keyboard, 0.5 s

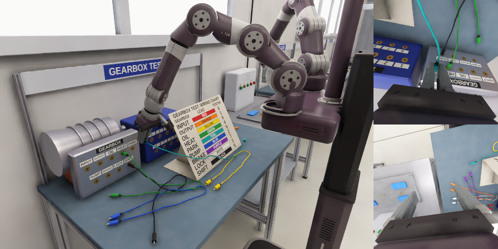R 481 254 1390, 0 100 0, -63 0 -78, 94. L -179 391 853, -34 90 27, -62 0 -79, 12. Base. Camera 1431, 0 36 93, 100 0 0

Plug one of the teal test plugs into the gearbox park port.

L> a23 f50 w14 x12
